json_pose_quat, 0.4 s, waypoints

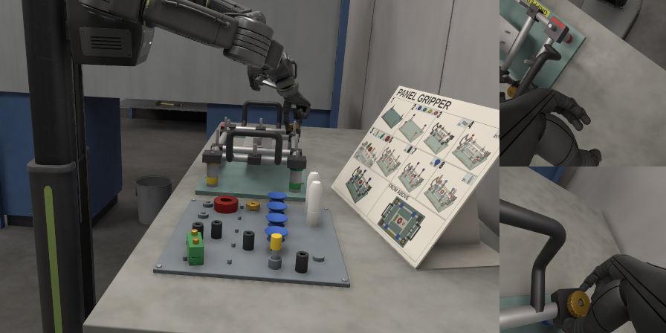R 546 130 100, 0 -1 -100, 77 64 -1, 24, tips 13 14 105, 13 64 105, 5 37 62, -8 34 55, -18 33 50. L 451 348 202, 29 66 -69, 9 70 71, 32, tips 12 -17 104, 20 -61 106, 5 -62 105, -8 -34 55, -18 -33 50. Base. Camera 280 -1235 364, 10 96 -28, 100 -9 5
{"right": {"position": [0.546, 0.130, 0.100], "rotation": [0.001, 0.426, 0.905, -0.006], "gripper": 0.024, "thumb": [0.013, 0.014, 0.105], "index": [0.013, 0.064, 0.105], "middle": [0.005, 0.037, 0.062], "ring": [-0.008, 0.034, 0.055], "little": [-0.018, 0.033, 0.050]}, "left": {"position": [0.451, 0.348, 0.202], "rotation": [0.121, 0.098, 0.915, 0.372], "gripper": 0.032, "thumb": [0.012, -0.017, 0.104], "index": [0.020, -0.061, 0.106], "middle": [0.005, -0.062, 0.105], "ring": [-0.008, -0.034, 0.055], "little": [-0.018, -0.033, 0.050]}, "base": [0.000, 0.000, 0.000]}

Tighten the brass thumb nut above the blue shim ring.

{"right": {"position": [0.547, 0.130, 0.100], "rotation": [0.000, 0.284, 0.959, 0.000], "thumb": [0.013, 0.013, 0.105], "index": [0.013, 0.065, 0.105], "middle": [0.005, 0.037, 0.061], "ring": [-0.008, 0.034, 0.056], "little": [-0.018, 0.033, 0.049]}, "left": {"rotation": [0.120, 0.098, 0.916, 0.371]}, "base": [0.000, 0.000, 0.001]}
